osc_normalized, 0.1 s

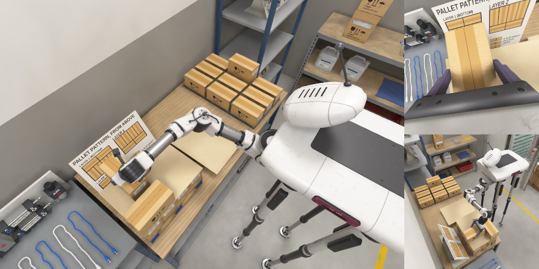R 685 478 1200, 58 -1 -82, -1 -100 1, 95. Base. Camera 173 598 2081, 34 -45 -83, -79 -61 0

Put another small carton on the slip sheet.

[-0.017, 0.113, 0.002, 0.000, 0.000, 0.000, -0.64, 0.000, 0.000, 0.000]
